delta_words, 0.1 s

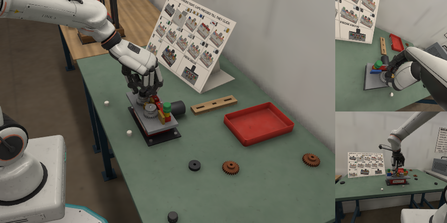R -85 629 884, 0 100 0, 99 0 -12, 25, tips 21 43 176, 34 90 178, 9 89 178, -14 57 94, -30 55 84. Base. Camera 755, 0 64 77, 100 0 0

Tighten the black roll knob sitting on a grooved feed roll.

R right 0t500500500i500499500m500501500r500500500l500500500 B500500500
